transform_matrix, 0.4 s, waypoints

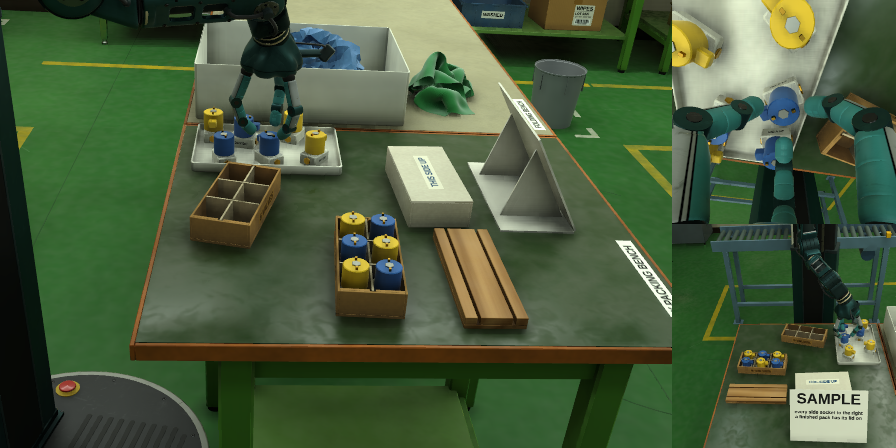R 322 216 74, 0 0 -100, -9 -100 0, 44, tips 0 -30 153, 26 15 153, -26 15 152. Base. Camera 570 -986 586, -9 87 -49, 99 14 7
matrix: 0.996 -0.087 -0.004 0.322 -0.087 -0.996 -0.005 0.216 -0.004 0.005 -1.000 0.074; gripper: 0.044; thumb: 0.000 -0.030 0.153; index: 0.026 0.015 0.153; middle: -0.026 0.015 0.152
base: 0.000 0.000 0.000

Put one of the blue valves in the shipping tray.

matrix: 0.996 -0.086 -0.001 0.322 -0.086 -0.996 0.000 0.216 -0.001 0.000 -1.000 0.054
